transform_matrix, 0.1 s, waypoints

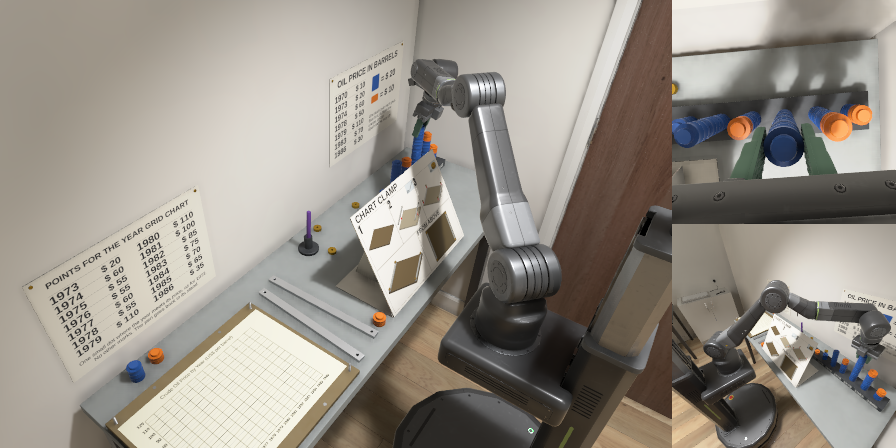R 602 -512 198, 26 0 -97, 0 -100 0, 34. Base. Camera -81 882 1011, 46 -63 -62, -80 -60 1
matrix: 0.966 0.005 0.258 0.602 0.006 -1.000 -0.002 -0.512 0.258 0.004 -0.966 0.198; gripper: 0.034
base: 0.000 0.000 0.000

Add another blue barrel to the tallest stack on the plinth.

matrix: 0.966 0.004 0.258 0.602 0.002 -1.000 0.008 -0.513 0.258 -0.007 -0.966 0.195; gripper: 0.050
